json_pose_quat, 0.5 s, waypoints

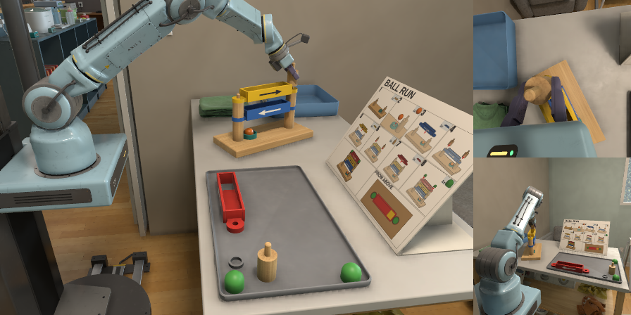R 752 244 220, 62 9 -78, 15 -99 0, 34. Base. Camera 403 -910 496, 12 89 -44, 99 -13 0
{"arm": {"position": [0.752, 0.244, 0.220], "rotation": [0.023, -0.940, -0.071, -0.332], "gripper": 0.034}, "base": [0.000, 0.000, 0.000]}

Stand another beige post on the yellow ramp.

{"arm": {"position": [0.752, 0.243, 0.207], "rotation": [0.023, -0.941, -0.071, -0.331], "gripper": 0.025}}
